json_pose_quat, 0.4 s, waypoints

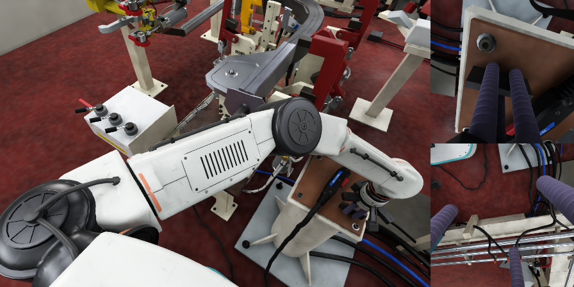R 444 -344 1103, 0 0 -100, 80 60 0, 116. L 609 -182 674, 0 0 -100, -49 87 0, 18. Camera 116 39 1437, 49 34 -80, 57 -82 0
{"right": {"position": [0.444, -0.344, 1.103], "rotation": [0.001, -0.447, -0.895, -0.002], "gripper": 0.116}, "left": {"position": [0.609, -0.182, 0.674], "rotation": [0.000, -0.254, 0.967, 0.002], "gripper": 0.018}}

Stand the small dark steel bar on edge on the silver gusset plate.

{"left": {"position": [0.582, -0.143, 0.773], "gripper": 0.000}}
